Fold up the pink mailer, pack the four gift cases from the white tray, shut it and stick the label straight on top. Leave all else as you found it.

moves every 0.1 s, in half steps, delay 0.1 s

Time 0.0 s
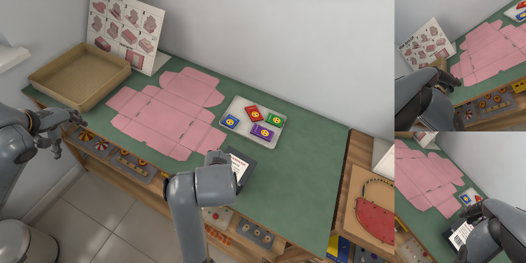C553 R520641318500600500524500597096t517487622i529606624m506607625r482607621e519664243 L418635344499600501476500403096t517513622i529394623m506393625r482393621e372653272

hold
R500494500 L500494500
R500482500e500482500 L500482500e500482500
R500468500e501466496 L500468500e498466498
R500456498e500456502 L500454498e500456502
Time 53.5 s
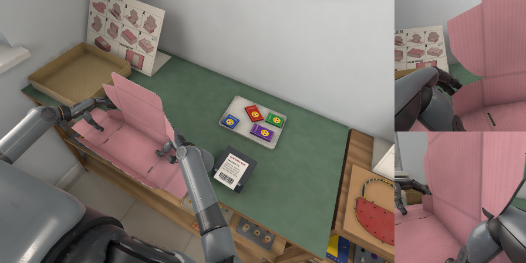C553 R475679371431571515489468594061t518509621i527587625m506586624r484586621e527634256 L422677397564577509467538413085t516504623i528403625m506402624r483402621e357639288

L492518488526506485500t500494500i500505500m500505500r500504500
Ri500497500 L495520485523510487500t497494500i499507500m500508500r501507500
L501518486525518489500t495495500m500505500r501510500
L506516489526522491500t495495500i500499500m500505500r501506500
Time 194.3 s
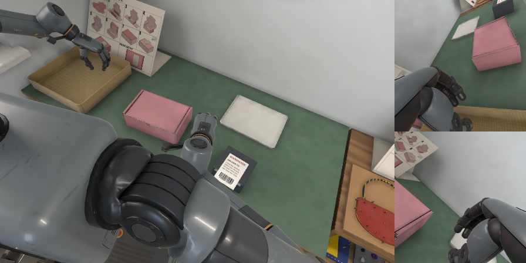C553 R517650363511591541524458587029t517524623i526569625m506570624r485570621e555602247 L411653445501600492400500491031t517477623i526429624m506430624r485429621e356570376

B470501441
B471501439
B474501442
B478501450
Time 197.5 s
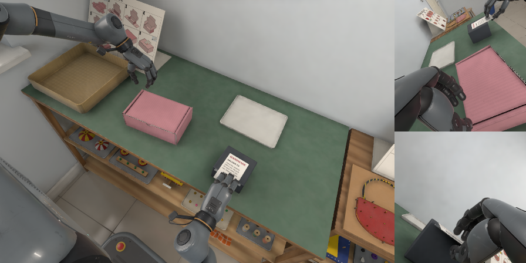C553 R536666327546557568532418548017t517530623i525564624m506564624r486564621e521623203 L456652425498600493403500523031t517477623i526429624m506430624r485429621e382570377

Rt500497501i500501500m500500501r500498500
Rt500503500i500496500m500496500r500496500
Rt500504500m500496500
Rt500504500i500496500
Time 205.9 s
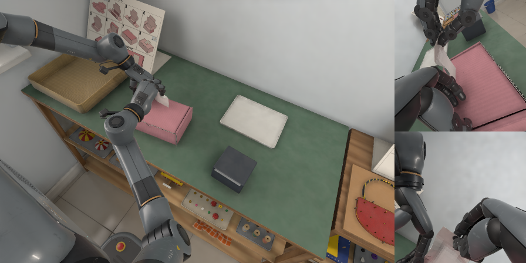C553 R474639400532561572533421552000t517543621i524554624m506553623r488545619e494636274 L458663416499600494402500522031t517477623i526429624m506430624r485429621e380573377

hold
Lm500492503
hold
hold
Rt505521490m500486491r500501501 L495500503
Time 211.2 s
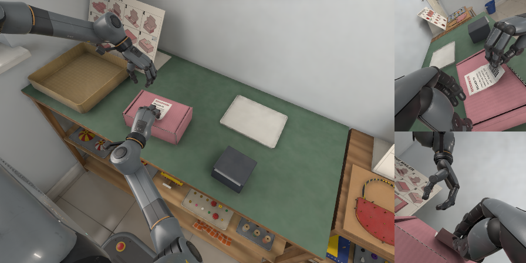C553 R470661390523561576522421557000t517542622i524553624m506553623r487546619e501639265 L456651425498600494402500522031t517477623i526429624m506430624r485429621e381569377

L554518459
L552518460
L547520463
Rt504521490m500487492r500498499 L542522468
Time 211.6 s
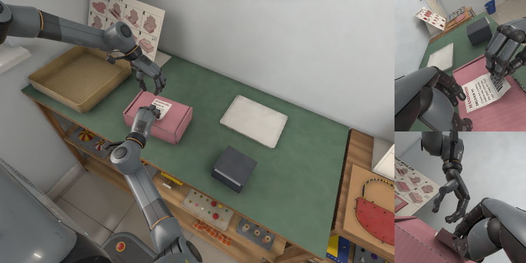C553 R470661390523561576521421557000t517542622i524553624m506553623r487546619e501639265 L467654417498600494402499522031t517477623i526429624m506430624r485429621e385570378

L539524474
L534526477
L519522488
L505520497
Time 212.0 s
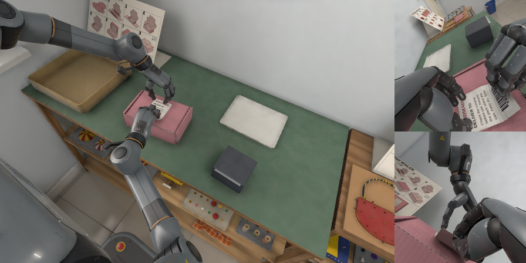C553 R470661390523561576521421557000t517542622i524553624m506553623r487546619e501639265 L476660411498600494402500522031t517477623i526429624m506430624r485429621e390573378

L500518500
L500516500
L500512500
Rt503516493i499486493m500490494r500498499 L498512502
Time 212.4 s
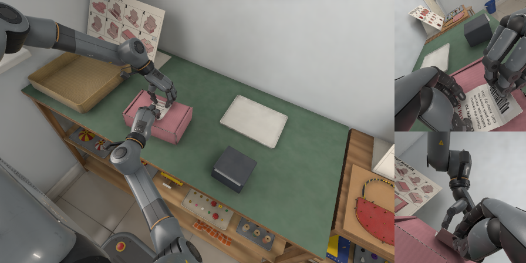C553 R469661390523561576521421557000t517542622i524553624m506553623r487546619e501639265 L477663410499600494402500522031t517477623i526429624m506431623r485429621e391575378

R501498504t501506498i500495498m500497498r500499500 Lt500498500i500501500
R503496507t500499500i500501500m500501500r500501500 Lt501494499i500503500m500499501
R503494507t500499500i500501500m500502500r500502500 Lt501489498i500505499m500501501
R503494507t500501500m500501500r500501500 Lt501491498
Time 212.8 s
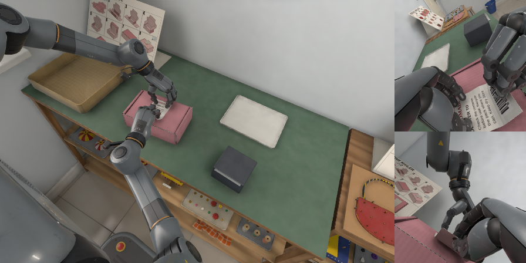C553 R470660390523561576521421557000t517541622i524554624m506553623r487546619e501639265 L477663410499600494402500522029t517476623i526430624m506432623r485429621e391575378

R503494507t500499500i500501500r500501500 Lt499505501i500498501m500497502
R503494505t500496500i500504500m500504500r500504500
R498496498t500489501i501510500m500509501r499510500 Lm500496503
R494498489t500487501m500509501r499515502 Lm500495503
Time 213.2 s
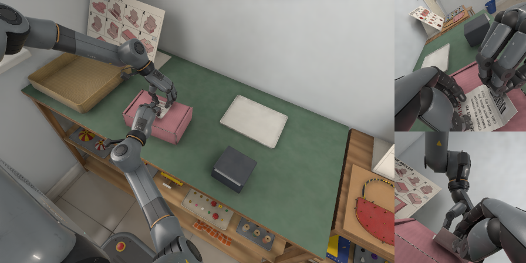C553 R470659391523561576522421557000t517539622i524556624m506555623r487548619e501639266 L477663410499600494402501522026t517474623i526431625m506432623r485430621e391576378

R493500484t500488501r499513502 Li500499500
R492498482i500502501m500503501 Lm500494503
R492500482t500500501
R492498482t500503500r500502500 Lm500493503
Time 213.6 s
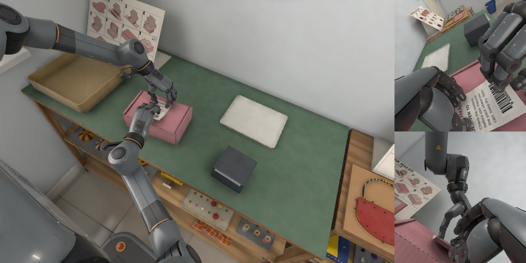C553 R469658387523561576521421557023t517525623i525565624m506564624r486564621e501640263 L477663410499600494402501522029t516477623i526430625m506432624r485429621e391575378

R491496476r500501500
R490496473 Lm500492503
R493498484t500501500
R497500495 L498512502m500492503
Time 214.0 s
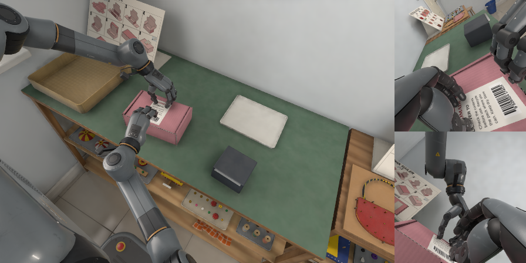C553 R466657382523561576521421557020t517528623i525565625m506565625r486565621e501641258 L477663410499600494402501522030t516477623i526430625m506431624r485429621e391575378

Lm500492503
Lm500491503
Lm500491504
hold
R503502505 Lm500491504
R503504507 Lm500490504
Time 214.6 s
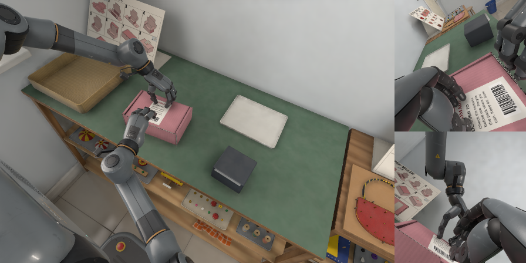C553 R466657381523561576521421557020t517529623i525565625m506565625r486565621e501641258 L477663410499600494402501522030t516477623i526430625m506431624r485429621e391575378

hold
hold
R502500502 Lm500489503
hold
R512496482t500497500i500503500m500503500r500503500 L497512493498498502500
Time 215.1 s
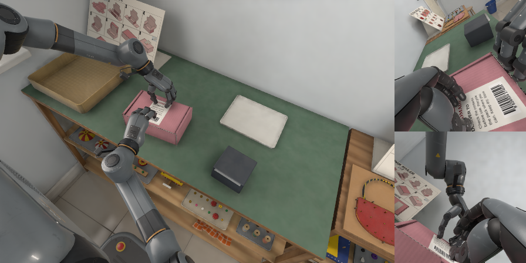C553 R466657381523561576521421557020t517529623i525565625m506565625r486565621e501641258 L477663410499600494402501522030t516477623i526430625m506431624r485429621e391575378

R529486445 L492512480m500489504
R546480430t500495500i500505500m500505500r500505500e548498431 L488512463499498504500e484482500
R560478443t500491500i501509500m500509500r499509500e552490442 L483512449
R566478459t500496500i500504500m500504500r500504500e548484451 L481514449497500503500
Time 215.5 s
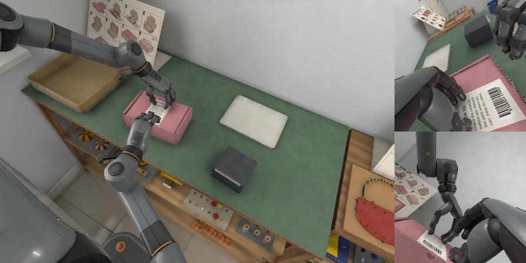C553 R471654372523562575521421558026t517526623i525568625m506568625r486568621e507641248 L476663407500600495402501520032t516477623i526430625m506427625r485429621e388573378

R568480468t500493500i501507500m500507500r499507500 L480514453m500496502
R566482471t500497500i500502500m500502500r500502500 L477516454m500498501
R566480469t500492500i501507500m500507500r499507500 L476516450m500500501
R553484475500502500500t500489500i501511500m500511500r499511500 L478506458m500501500
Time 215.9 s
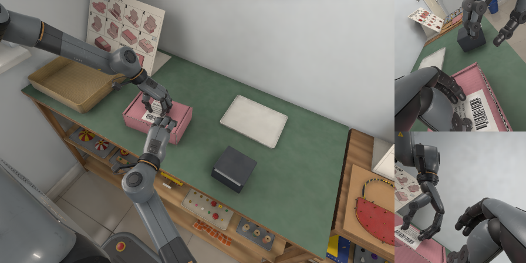C553 R488649363523561576521421558042t517518624i526576625m506576625r485576621e519636235 L472663396500600495402502519034t516477623i526430625m506423626r485429621e381569377

R525494487t500485500i501514500m500515500r499515500 L484490478m500502500
Rt500489500 L482472500t500503500i500496500m500499500r500497500
L466456513500500502500m500501499
Rr500501500 L446454513502498500500t500505500i500495499m500499498r500495500
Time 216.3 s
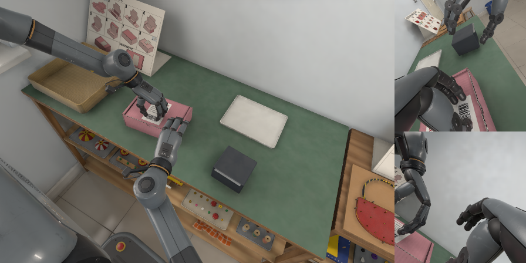C553 R493648360523561575522421558070t517503624i527590625m506591625r483591621e521635233 L468659393499600494402500519036t516478623i526428625m506424626r485428621e376564376

L431454518504496499500t500507500i501494499m500496498r499493500
L422456520504494499500t501504500i500496500m500498499r500496500
L422460522504494501500t501508500i501492500m500493500r499492500
L421462524504496501500t500504500i500496500m500497500r500496500
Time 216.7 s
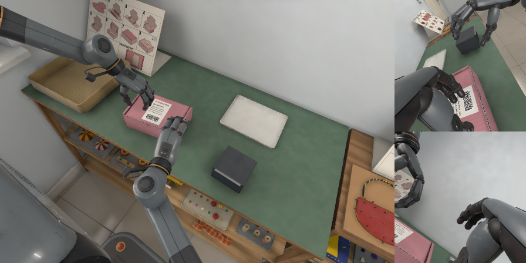C553 R493647360523561576521421558072t517502624i528590625m506591625r483591621e521635233 L454650396500600497401500516046t516484623i526422624m506422624r485422621e364558371

L421460524504496499500t500509500i501492500m500492500r499492500
L441468518t500510500i501491500m500490500r499491500
L472486506502498500500r499492500
hold
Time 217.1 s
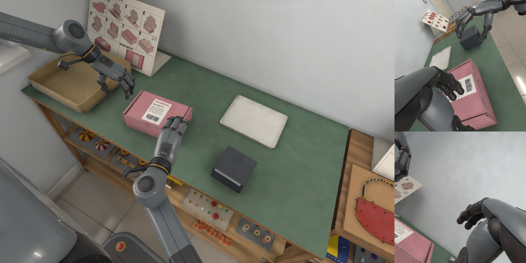C553 R493647360523561576521421558072t517502624i528590625m506591625r483591621e521635233 L438642400501600500401501513063t517493624i527413625m506413625r484413621e352554362

L502502500500500502500
hold
hold
hold
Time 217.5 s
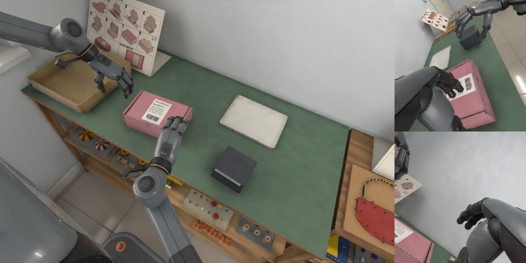C553 R493648360523561575522421558072t517502624i528590625m506591625r483591621e521635233 L438642400500600500401500513072t517497624i528409624m506409624r483409621e352554362

hold
R498498498 L500500502
R498498498 L498500502
hold
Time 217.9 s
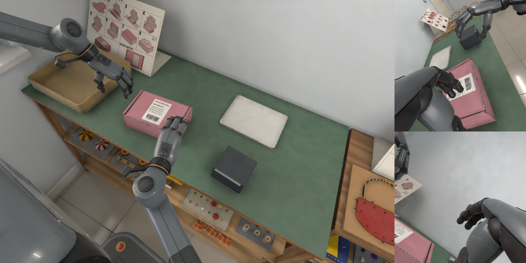C553 R492647360523561576522421558072t517502624i528590625m506591625r483591621e521635233 L437642401500600500401500513072t517497624i528409624m506409624r483409621e352554362

hold
hold
hold
hold
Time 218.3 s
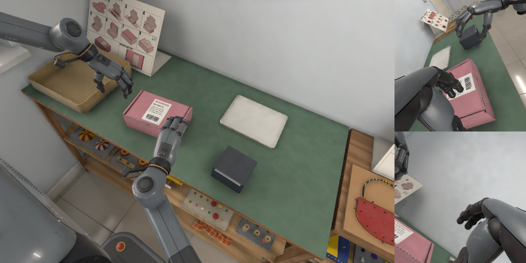C553 R492647360523561575521421558072t517502624i528590625m506591625r483591621e521635232 L437642400500600500401500513072t517497624i528409624m506409624r483409621e351554362

hold
hold
hold
hold
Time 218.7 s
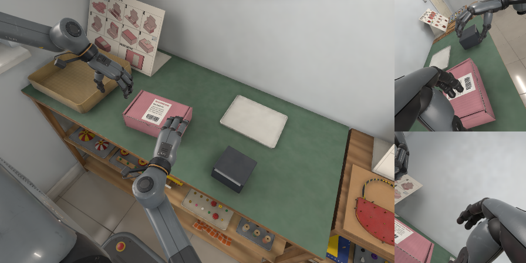C553 R492647360523561575522421558072t517502624i528590625m506591625r483591621e521635233 L437642401500600500401500513072t517497624i528409624m506409624r483409621e351554362

hold
hold
hold
hold
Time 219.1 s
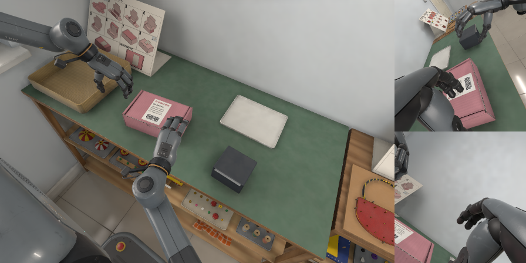C553 R492647360523561575521421558072t517502624i528590625m506591625r483591621e521635233 L437642401500600500401500513072t517497624i528409624m506409624r483409621e351554362

done
